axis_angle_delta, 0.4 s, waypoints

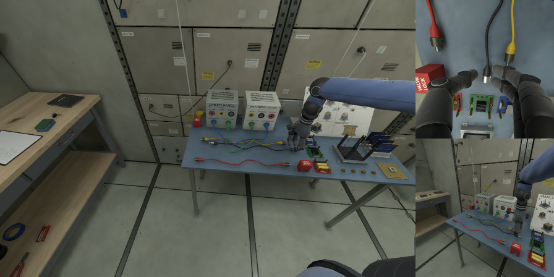R 711 -617 49, 0 -3 -100, 98 -22 0, 28, tips 0 -26 177, 15 25 178, -15 25 178. Base. Camera 135 -25 753, 71 -11 -70, -16 -99 -1

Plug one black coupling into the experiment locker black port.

position: 0.5 -0.7 -0.5; rotation: 0.05 0.04 -1.00 2.8; gripper: 2.8; thumb: 0.0 0.0 0.0; index: 0.0 0.0 0.0; middle: 0.0 0.1 0.1
base: 0.0 0.0 0.0
